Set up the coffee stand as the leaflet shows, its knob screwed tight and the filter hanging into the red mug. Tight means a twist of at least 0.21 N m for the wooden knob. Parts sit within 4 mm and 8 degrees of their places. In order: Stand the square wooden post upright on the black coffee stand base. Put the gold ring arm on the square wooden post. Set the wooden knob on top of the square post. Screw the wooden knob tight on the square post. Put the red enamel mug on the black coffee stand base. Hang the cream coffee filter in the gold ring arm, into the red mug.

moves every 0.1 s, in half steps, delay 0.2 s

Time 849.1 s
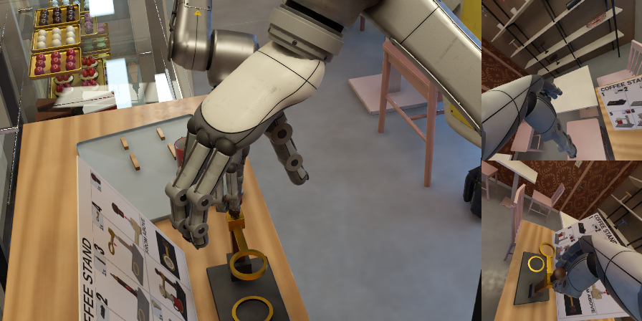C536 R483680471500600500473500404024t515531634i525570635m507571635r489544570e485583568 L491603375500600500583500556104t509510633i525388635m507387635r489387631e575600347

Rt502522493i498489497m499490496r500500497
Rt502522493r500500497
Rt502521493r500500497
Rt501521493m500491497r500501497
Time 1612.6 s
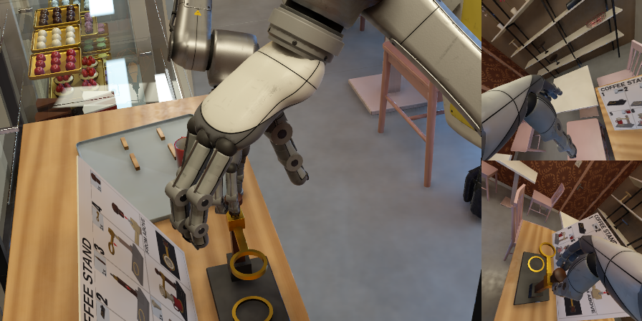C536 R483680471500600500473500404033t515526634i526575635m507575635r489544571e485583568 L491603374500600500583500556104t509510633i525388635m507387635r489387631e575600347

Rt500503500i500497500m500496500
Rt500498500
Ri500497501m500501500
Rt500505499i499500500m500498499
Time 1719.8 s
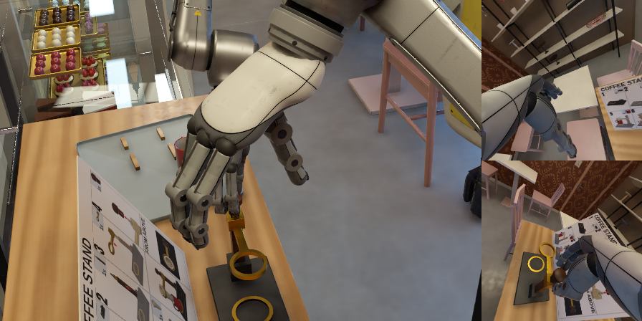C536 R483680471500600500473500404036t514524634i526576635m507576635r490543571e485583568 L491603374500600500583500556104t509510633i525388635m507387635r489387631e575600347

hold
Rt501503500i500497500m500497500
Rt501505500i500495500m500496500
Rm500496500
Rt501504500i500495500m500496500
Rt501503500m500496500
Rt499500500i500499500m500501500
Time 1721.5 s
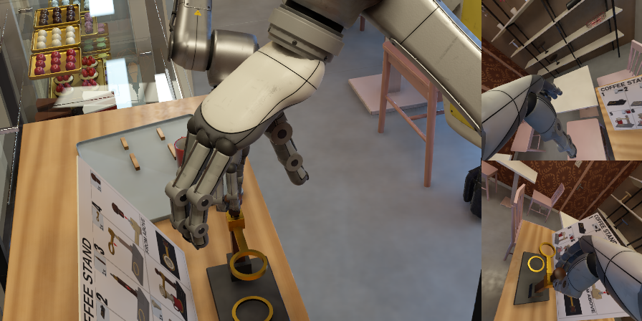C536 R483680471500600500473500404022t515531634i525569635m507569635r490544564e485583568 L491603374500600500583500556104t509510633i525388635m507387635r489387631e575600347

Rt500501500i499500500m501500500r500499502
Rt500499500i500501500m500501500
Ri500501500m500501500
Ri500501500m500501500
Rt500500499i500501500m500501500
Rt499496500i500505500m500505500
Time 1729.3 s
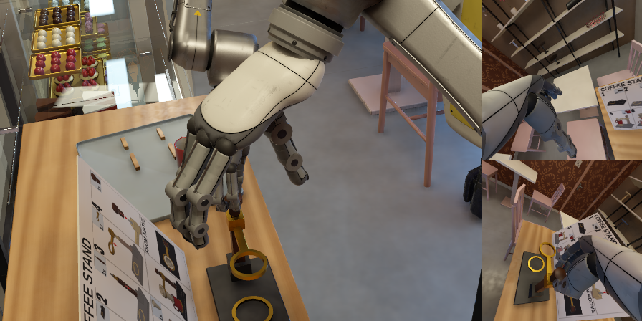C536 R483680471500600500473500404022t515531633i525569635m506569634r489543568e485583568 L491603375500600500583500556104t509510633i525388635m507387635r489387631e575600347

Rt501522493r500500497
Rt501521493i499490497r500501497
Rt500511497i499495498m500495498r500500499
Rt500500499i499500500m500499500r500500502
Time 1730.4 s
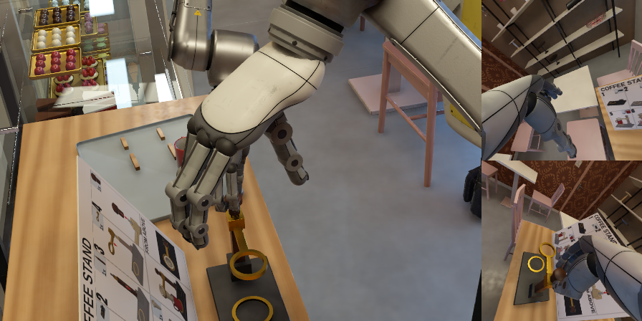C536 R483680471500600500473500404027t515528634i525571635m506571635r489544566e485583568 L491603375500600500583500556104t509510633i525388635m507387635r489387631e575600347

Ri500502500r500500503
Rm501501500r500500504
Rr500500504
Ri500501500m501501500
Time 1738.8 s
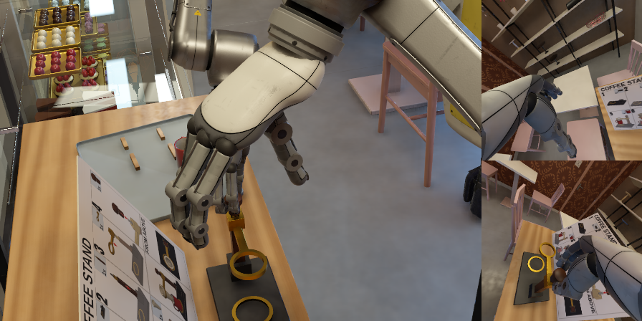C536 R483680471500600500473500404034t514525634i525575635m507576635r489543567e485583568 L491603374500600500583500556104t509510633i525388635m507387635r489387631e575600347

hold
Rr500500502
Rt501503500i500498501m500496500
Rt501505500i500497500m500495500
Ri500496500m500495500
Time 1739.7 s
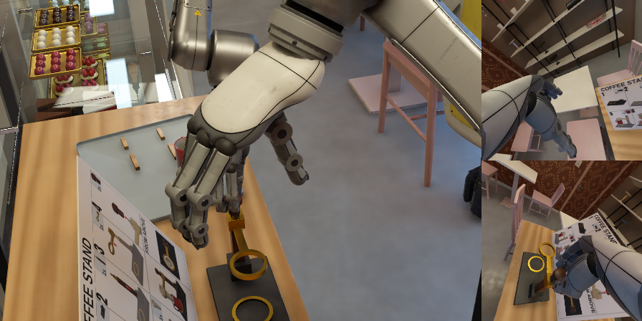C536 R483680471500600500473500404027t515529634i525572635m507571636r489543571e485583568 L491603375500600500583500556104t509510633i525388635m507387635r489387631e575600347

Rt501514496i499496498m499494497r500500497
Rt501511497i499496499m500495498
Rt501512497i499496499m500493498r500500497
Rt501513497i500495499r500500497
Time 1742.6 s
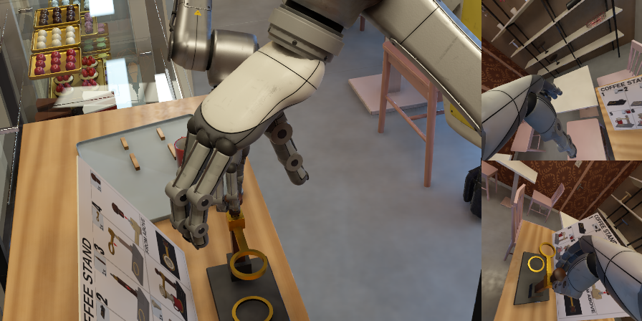C536 R483680471500600500473500404024t515530634i525570635m507570635r489543571e485583568 L491603374500600500583500556104t509510633i525388635m507387635r489387631e575600347

Rt501515496i499495498m500494498r500500497
Rt501515496i499493498m500493498r500500497
Rt501515496m500492498r500500497
Rt501515496r500500497
Rt500508498i500497499m500496499r500500499
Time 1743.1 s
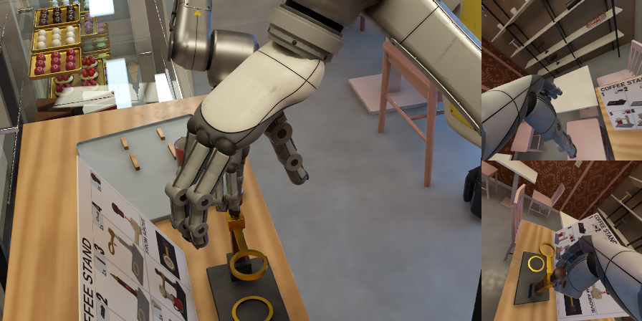C536 R483680471500600500473500404022t515531634i525570635m507570635r489543566e485583568 L491603375500600500583500556104t509510633i525388635m507387635r489387631e575600347

Rt500501500i500501500m500501500r500500502
Rt500499500
Ri500501500m500501500
Ri500501500m500501500
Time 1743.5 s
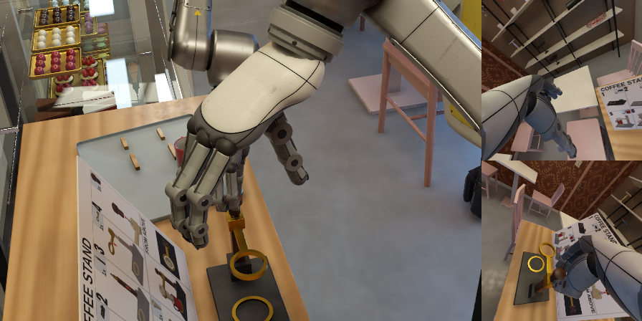C536 R483680471500600500473500404025t515529634i525571635m507571635r489543567e485583568 L491603375500600500583500556104t509510633i525388635m507387635r489387631e575600347

Rt500500499i500502500m500502500
Rt500497499i500503500m500504499
hold
Rt500498500i500501500m500502500
Rt500499501i500501501m500502501r500500502
Rt500499501i500502501r500500503
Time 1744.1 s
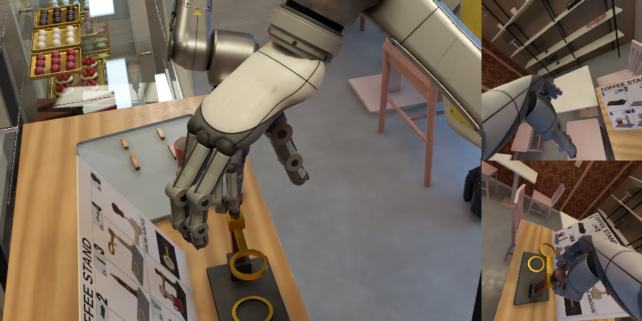C536 R483680471500600500473500404033t515526633i525574635m507575635r489543567e485583568 L491603374500600500583500556104t509510633i525388635m507387635r489387631e575600347

Rt500499501i500502500r500500503
Rr500500502
Rr500500502
Rt501503500i500496500m500496500
Rt501505500m500495500
Rt501505500m500495500
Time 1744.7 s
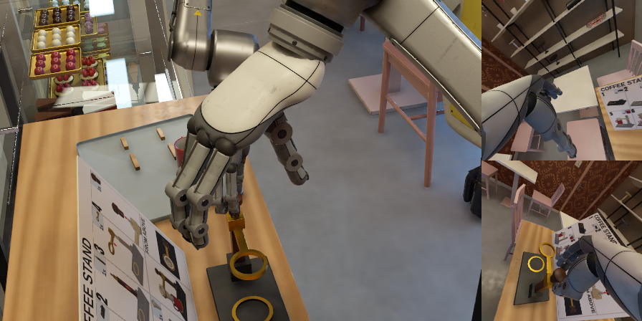C536 R483680471500600500473500404034t514526634i525575635m507576635r489543571e485583568 L491603374500600500583500556104t509510633i525388635m507387635r489387631e575600347

Rt501504500i500496500m500496500
Rt500502500i500499500m500499500
Rt501510497i500496499m500496498r500500498
Rt501518495i499493498m500492497r500500497
Rt502519494i499492498m499491496r500500497
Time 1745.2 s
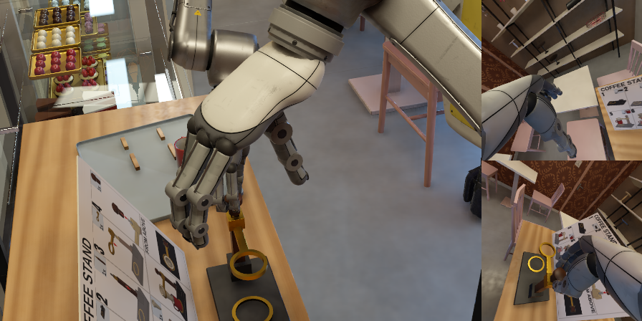C536 R483680471500600500473500404025t515529634i525571635m507571636r489543571e485583568 L491603375500600500583500556104t509510633i525388635m507387635r489387631e575600347

Rt502520494i499491497m499489496r500500497
Rt501520494r500500497
Rt501519494r500500497
Rt501519494i499492498m500491497r500500497
Rt501518494m500492497r500501497
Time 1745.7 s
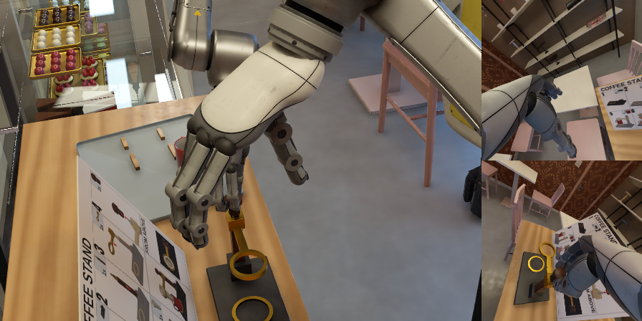C536 R483680471500600500473500404022t515532634i526569635m506569635r489544566e485583568 L491603375500600500583500556104t509510633i525388635m507387635r489387631e575600347

Rt500509498i499496499m500496499r500500499
Rt500499500i500500499m500499500r500500502
Ri500501500m500501500
hold
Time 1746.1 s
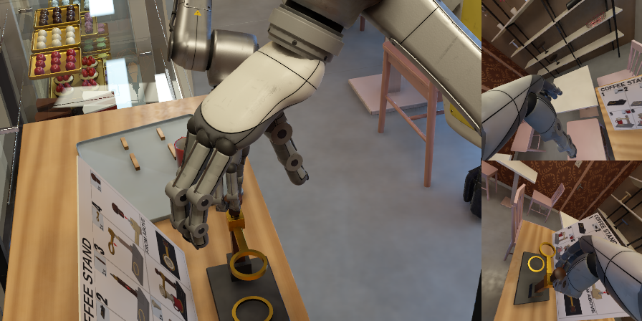C536 R483680471500600500473500404022t515531634i526569635m506570635r489544564e485583568 L491603375500600500583500556104t509510633i525388635m507387635r489387631e575600347

Rt500500499i500501500m500501499
Ri500501500m500501500
Rt499496500i500504500m500505500
Rm500504500
Ri500502500
Ri500502500m500502500r500500503
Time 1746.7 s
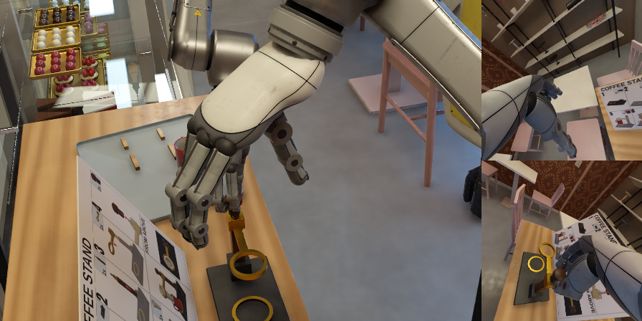C536 R483680471500600500473500404032t515526634i526573635m506574635r489544566e485583568 L491603374500600500583500556104t509510633i525388635m507387635r489387631e575600347

Rr500500504
Rr500500504
Ri500501500
hold
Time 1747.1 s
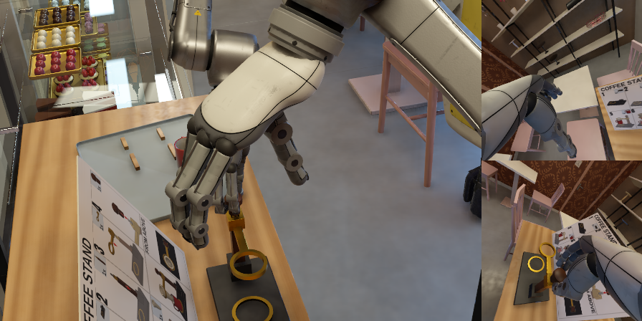C536 R483680471500600500473500404035t514525634i526575635m506576635r489544569e485583568 L491603374500600500583500556104t509510633i525388635m507387635r489387631e575600347

Rt500503500i500498500m500497500r500500501
Rt501504500m500496500
Rt501504500i500497500m500496500
Rt501504500i500497500m500496500
Rm500496500
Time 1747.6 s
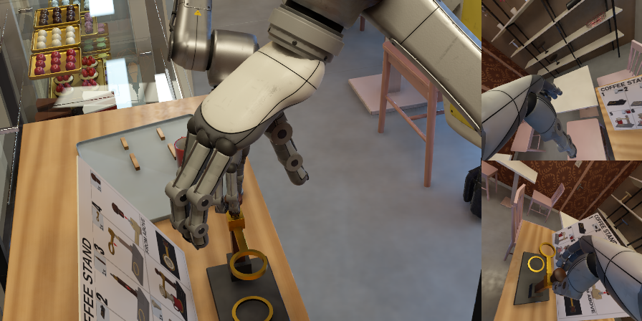C536 R483680471500600500473500404029t515528634i526573635m506573635r489544571e485583568 L491603374500600500583500556104t509510633i525388635m507387635r489387631e575600347

Rt500498500i500497500
Ri500497501m500501500
Rt501508499i499499500m500497499r500500499
Rt501515497i499497499m500494498r500500497
Rt501512498m500495499
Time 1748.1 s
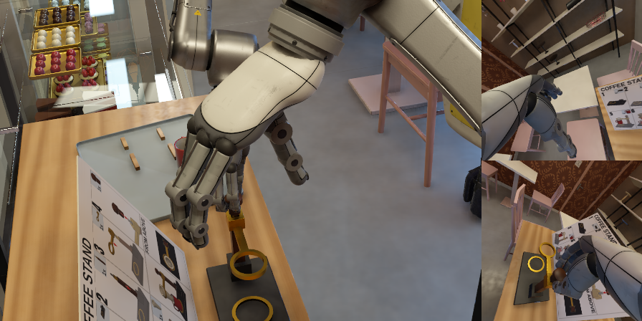C536 R483680471500600500473500404027t515528634i526570635m506571635r489544571e485583568 L491603374500600500583500556104t509510633i525388635m507387635r489387631e575600347

Rt501512497i499496499m500494498r500500497
Rt501513496i499494498m500493497r500500497
Rt501514496m500492497r500500497
Rt501515496i499493498m500491497r500500497
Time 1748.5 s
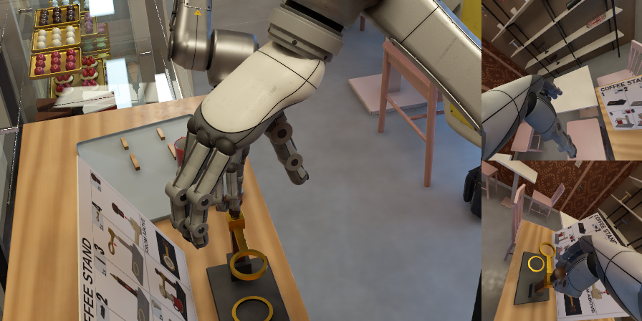C536 R483680471500600500473500404023t515531634i525570635m507570635r489544567e485583568 L491603375500600500583500556104t509510633i525388635m507387635r489387631e575600347

Rt501516495r500501497
Rt500508498i500497499m500496498r500500499
Rt500501500i500501500m500501500r500500502
Rt500499500
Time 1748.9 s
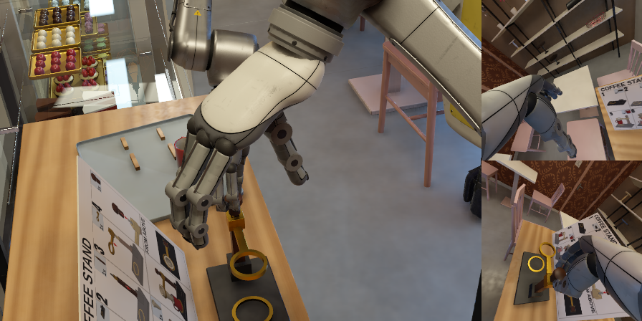C536 R483680471500600500473500404022t515531634i525569635m507569635r489544564e485583568 L491603375500600500583500556104t509510633i525388635m507387635r489387631e575600347

Ri500501500m500501500
Rt500499500i500501500m500501500
Ri500502500m500501500
Rt499497500i500504500m500504500
Rt499496500i500502500
hold
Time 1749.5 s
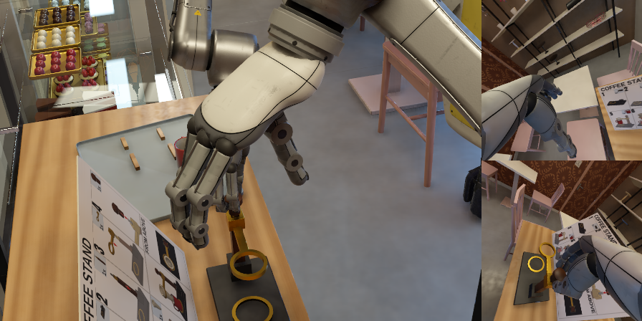C536 R483680471500600500473500404027t515528634i526572635m507572635r489544566e485583568 L491603374500600500583500556104t509510633i525388635m507387635r489387631e575600347

Rt500499500i500501500m500502500r500499502
Ri500502501r500499504
hold
Rm500501500r500500503
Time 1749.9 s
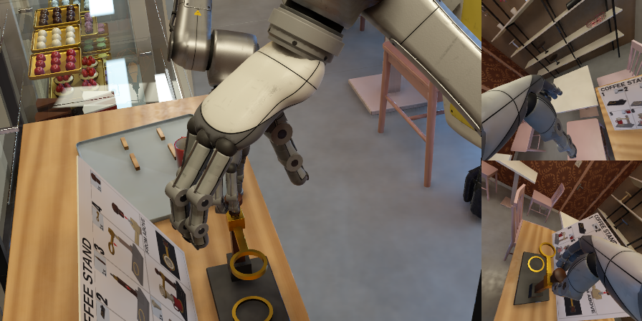C536 R483680471500600500473500404034t514525634i526574635m507576635r489543567e485583568 L491603374500600500583500556104t509510633i525388635m507387635r489387631e575600347

Rt500499500i500501500
Rt501504500i500496500m500497500
Rt501505500i500494500m500495500
hold
Rt501504500i500496500m500495500
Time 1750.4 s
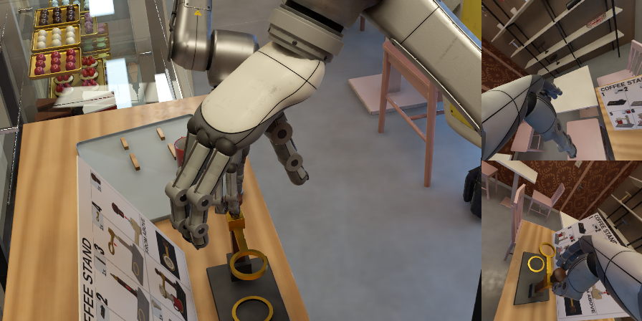C536 R483680471500600500473500404032t515527634i526574636m507575635r489543571e485583568 L491603374500600500583500556104t509510633i525388635m507387635r489387631e575600347

Rt500502499i500498499m500500499
Rt501511497i499494498m500496498r500501498
Rt502520494i499491497m500493497r500500497
Rt502523493i498489497m499491497r500500497
Rt502522493i498488497m499491497r500500497
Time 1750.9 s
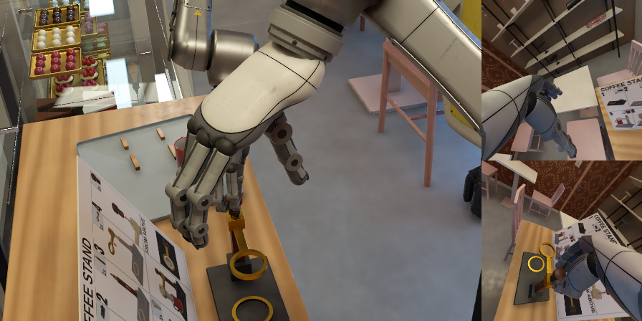C536 R483680471500600500473500404023t515531634i526569635m507571634r489544570e485583568 L491603375500600500583500556104t509510633i525388635m507387635r489387631e575600347

Rt502522493m500490497r500500497
Rt502522493m500491497r500500497
Rt501521493m500492497r500500497
Rt501519494i499490497m500493497r500501497
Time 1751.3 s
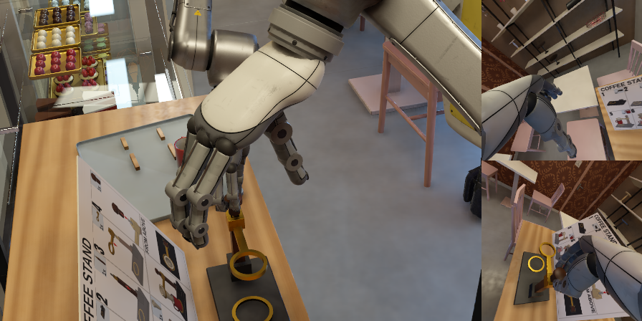C536 R483680471500600500473500404021t515532634i525569635m507569634r489544566e485583568 L491603375500600500583500556104t509510633i525388635m507387635r489387631e575600347

Rt500510498i499495499m500496499r500500499
Rt500500501i499500500m501500500r500500502
Rt500499500i500501500m500501500
Ri500501500
Rt500500499i500501500m500501500
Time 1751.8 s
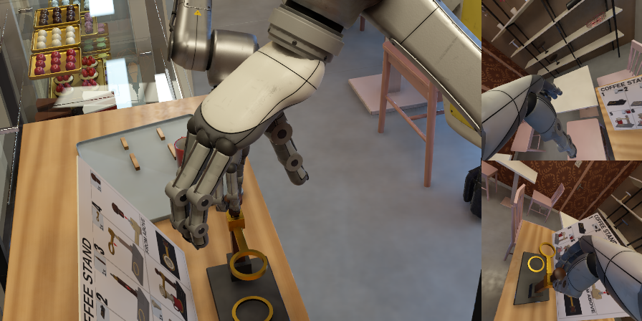C536 R483680471500600500473500404024t515530635i525569636m507570635r489544564e485583568 L491603374500600500583500556104t509510633i525388635m507387635r489387631e575600347

Ri500501500m500501500
Rt499496500i500505500m500505500
Rt499495500i500506500m500506500r500499503
Rm500504500r500499504
Rt500499500r500500504
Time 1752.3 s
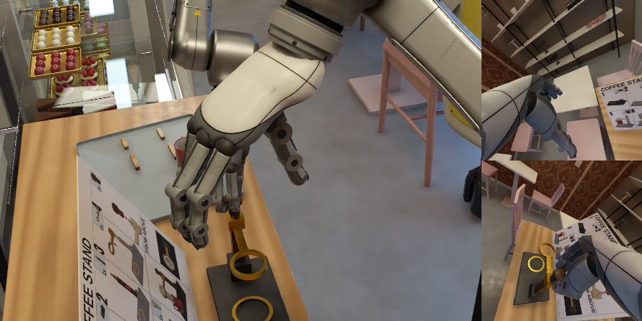C536 R483680471500600500473500404033t515526634i526574636m507575635r489544566e485583568 L491603374500600500583500556104t509510633i525388635m507387635r489387631e575600347

Rr500500503
hold
Rr500500501
hold
Rt500503500i500495499m500498500
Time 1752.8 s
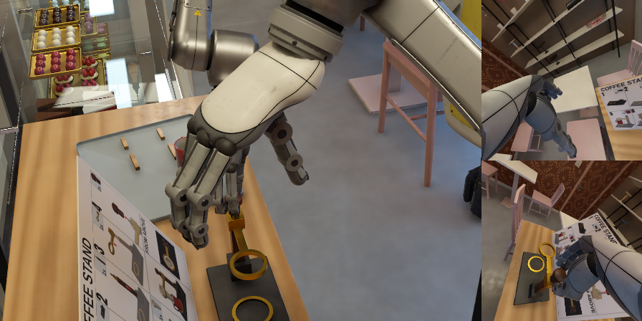C536 R483680471500600500473500404036t514525634i525577636m507577635r489543571e485583568 L491603374500600500583500556104t509510633i525388635m507387635r489387631e575600347

Rt501504501i500494500m500496501
Rt501504500
Rt501504500i500496500m500496500
Ri500498499m500499499
Rt501510497i499495498m500496498r500500499
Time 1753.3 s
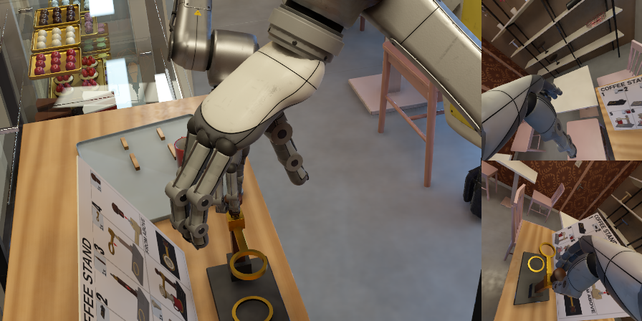C536 R483680471500600500473500404026t515529634i526570636m507572635r489543571e485583568 L491603375500600500583500556104t509510633i525388635m507387635r489387631e575600347

Rt502519494i499492497m500493497r500500497
Rt501517495i499492498
Rt501516496r500500497
Rt501515496r500500497
Rt501515496r500500497
Rt501515496r500500497
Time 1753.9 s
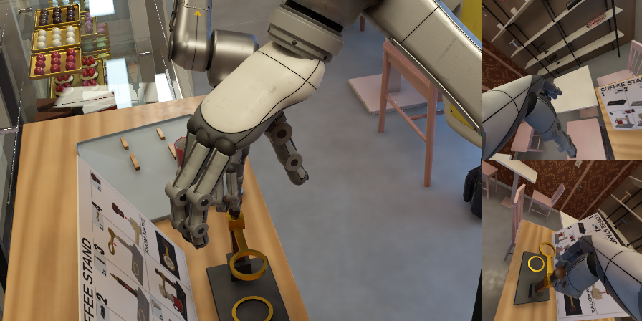C536 R483680471500600500473500404022t515532634i526569635m507570634r489543567e485583568 L491603375500600500583500556104t509510633i525388635m507387635r489387631e575600347

Rt501514496r500501497
Rt500507498i499496499m500497499r500500499
Rt500501500i500500501m500500501r500500502
Rt500499500i500501500m500501500
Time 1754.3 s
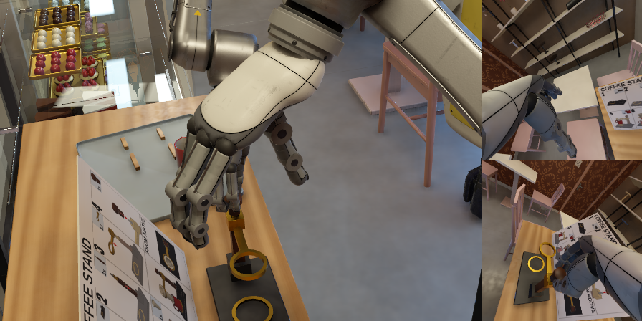C536 R483680471500600500473500404023t515531634i526569635m507570634r489544563e485583568 L491603375500600500583500556104t509510633i525388635m507387635r489387631e575600347

hold
Rt500500499i500501499m500501499
Rt500500499i500502500m500502500
Rt499497500i500504500m500504500
Rt499496500
Rt500497500m500501500
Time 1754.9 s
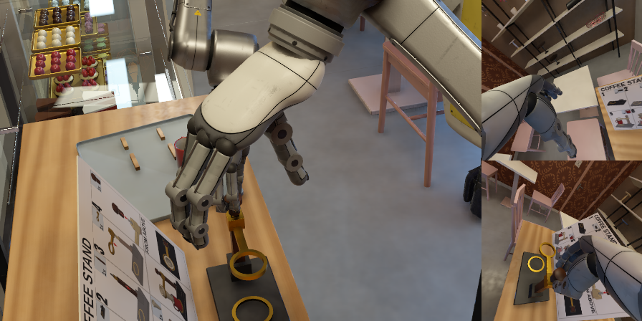C536 R483680471500600500473500404027t515529633i526572635m507573634r489544566e485583568 L491603374500600500583500556104t509510633i525388635m507387635r489387631e575600347

Rt500498500i500502500m500501500r500500502
Rr500500504
Rm500501501r500500504
Rm500501501r500500503
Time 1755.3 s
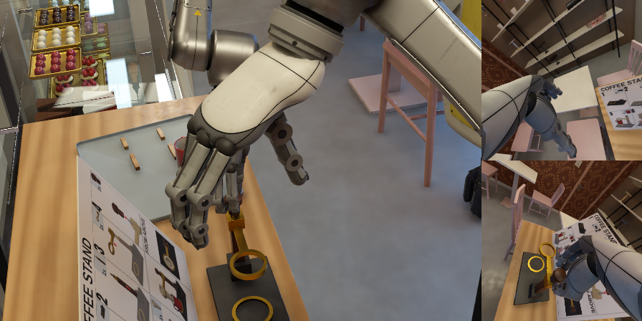C536 R483680471500600500473500404034t514525634i526575635m507575634r489543567e485583568 L491603374500600500583500556104t509510633i525388635m507387635r489387631e575600347

hold
Rt500502500i500498500m500497500r500500501
Rt501504500i500496500m500495500
Rm500495500
Ri500496500m500495500
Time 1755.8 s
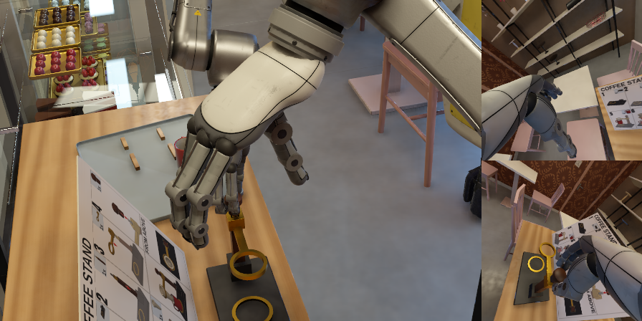C536 R483680471500600500473500404033t515526634i526575635m507575635r489543571e485583568 L491603374500600500583500556104t509510633i525388635m507387635r489387631e575600347

Rt500502500i500496500
Rt500503501m500499500
Rt500502500i499500500m500498499
Rt500508498i499498499m500495498r500500498
